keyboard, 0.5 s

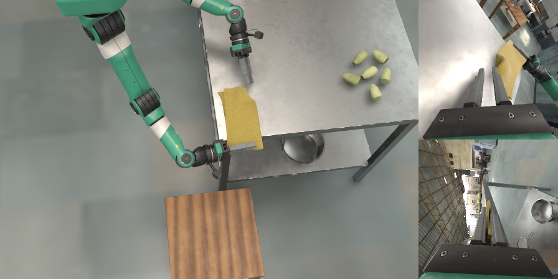R 159 1490 616, 96 11 24, -10 99 -3, 7. L 154 1469 867, 23 54 -81, -49 -66 -58, 18. Base. Camera 2316, 0 92 39, 100 -1 0

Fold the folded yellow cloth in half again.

R> x1 L> a5 r12 w29 i3 e6 l10
